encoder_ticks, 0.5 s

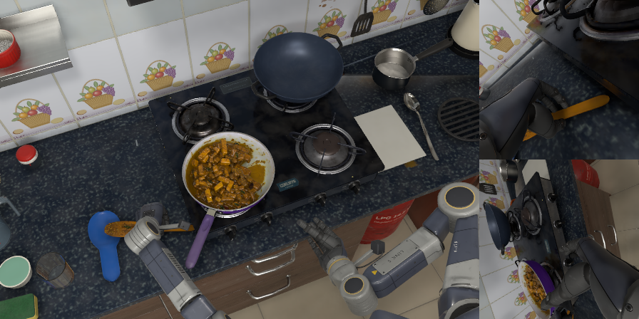R joints 30 82 -111 129 12 -96 -114, 475 -89 213, 93 36 1, 21 -53 -82, 96, tips 15 -12 123, 21 105 124, 4 106 125, -13 106 122, -28 104 103. L joints 3 52 21 44 7 -62 -32, 702 255 16, 1 -7 -100, -98 20 -3, 14, tips 9 -28 123, 27 -55 125, 0 -59 125, -10 -43 56, -22 -42 51. Torso joints 600. Base. Camera 42 237 1351, 50 -17 -85, -36 -93 -2
2395,2984,787,3512,2183,951,747,96,15,-12,123,21,105,124,4,106,125,-13,106,122,-28,104,103,2080,2639,2285,2549,2125,1344,1680,14,9,-28,123,27,-55,125,0,-59,125,-10,-43,56,-22,-42,51,600,0,0,2048

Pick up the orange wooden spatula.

2394,2984,788,3513,2183,950,747,63,15,3,125,21,78,125,4,82,125,-13,84,122,-28,90,109,2127,2672,2276,2525,2142,1318,1649,0,19,-67,106,20,-38,116,5,-41,116,-10,-43,56,-21,-41,51,600,0,0,2048
